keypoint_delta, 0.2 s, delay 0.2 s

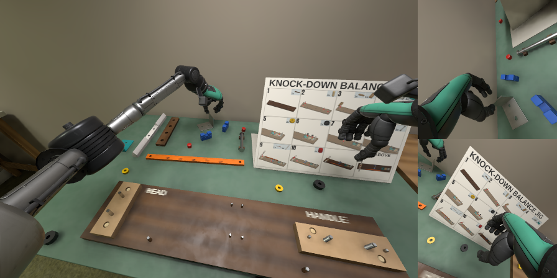R 330 254 251, 0 100 0, 18 0 98, 52, tips 15 13 124, 21 80 125, 4 80 125, -12 81 122, -28 83 110. L 3 353 584, -13 94 31, -92 0 -38, 24, tips 15 -29 124, 24 -67 125, 6 -68 125, -10 -40 65, -21 -39 59. Base. Head 10 34. Camera 438, -2 67 74, 100 2 0

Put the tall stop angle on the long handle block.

R500500500498500495500500504t500500500i500500500m500500500r500500500l500500500 L499506500497500498505499502t500503500i500500501m500501500r500500501l500500501 B500500500
